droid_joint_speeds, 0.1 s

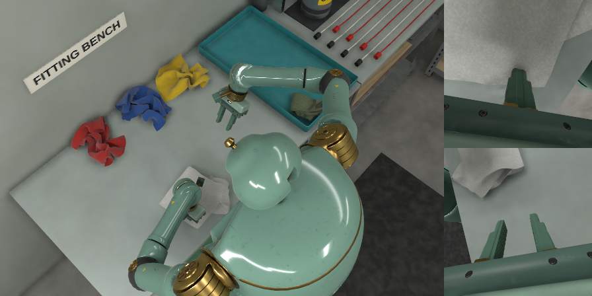R joints 53 57 -62 96 114 -82 -37, 473 -230 941, 1 42 -91, 100 0 1, 37. L joints 41 15 -78 90 70 -104 17, 363 59 775, 0 0 -100, -100 -5 0, 0. Torso joints 396. Base. Camera -127 427 2330, 34 -36 -87, -73 -69 1

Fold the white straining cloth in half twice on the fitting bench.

[-0.01, 0.01, 0.00, 0.01, 0.00, 0.01, 0.00, 0.67, 0.04, 0.02, 0.00, 0.11, 0.10, -0.12, 0.11, 0.87, 0.001, 0.000, 0.000, 0.00]
